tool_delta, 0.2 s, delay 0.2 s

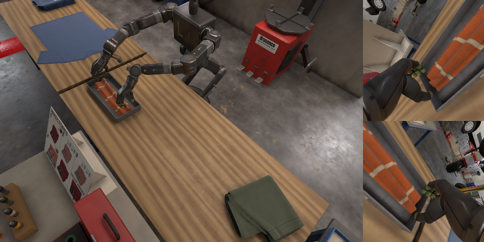R -492 1008 1095, -19 97 16, -62 1 -78, 60, tips 14 9 124, 21 84 125, 4 84 126, -13 85 122, -27 88 109. L -285 1008 861, 13 97 -20, 86 -1 51, 60, tips 15 -9 125, 21 -84 125, 4 -85 125, -13 -85 122, -28 -87 110. Base. Camera 1095, 5 81 59, 100 -6 0

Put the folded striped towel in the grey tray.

R489488463498508506512t501493500i500508500m500508500r500508500l500506498 L490513463502509494512t500507500i500492500m500493500r500492500l501493498 B500500500
